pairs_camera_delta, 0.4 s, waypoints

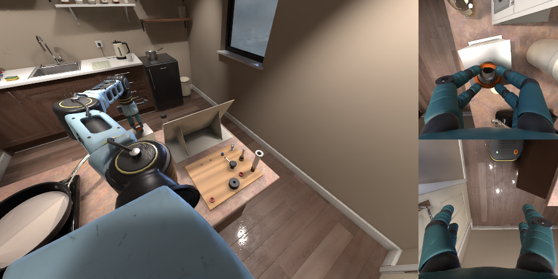R 495 249 168, 0 71 71, -53 -60 60, 112, tips 19 -66 131, 19 66 131, -19 66 131, -19 -66 131. L -390 -82 756, 0 71 71, 48 62 -62, 22, tips 19 19 130, 19 -19 130, -19 -21 130, -19 20 130. Base. Head 58 45. Camera 1580, 0 -71 -71

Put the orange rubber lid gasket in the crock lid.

R: position x=+0 y=+0 z=+0 rotation rx=+0.1 ry=+0.0 rz=+0.0 | L: position x=+0 y=+3 z=+2 rotation rx=+0.1 ry=-0.1 rz=+0.0 grip=-15 thumb thumb_x=-1 thumb_y=-6 thumb_z=-2 index index_x=+0 index_y=+11 index_z=-4 middle middle_x=+0 middle_y=+13 middle_z=-4 ring ring_x=+0 ring_y=-12 ring_z=-4 | base forward=+0 left=+0 turn_left=+0.0 | head pan=-0.1 tilt=+0.0
